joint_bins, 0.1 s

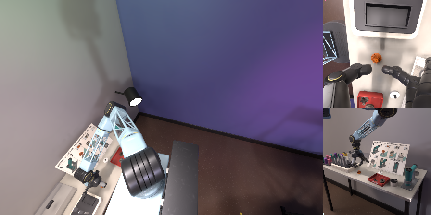R joints 50 101 48 116 -122 60 82, 508 20 71, 0 0 -100, 100 -7 0, 24, tips 0 -25 157, 30 125 157, 0 22 160, -30 122 159. Torso joints 884. Camera -43 125 1235, 15 -67 -73, -98 -21 0

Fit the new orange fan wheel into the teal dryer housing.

127 131 126 124 126 126 128 39 128 128 128 128 128 128 128 128 128 128 128 128 128
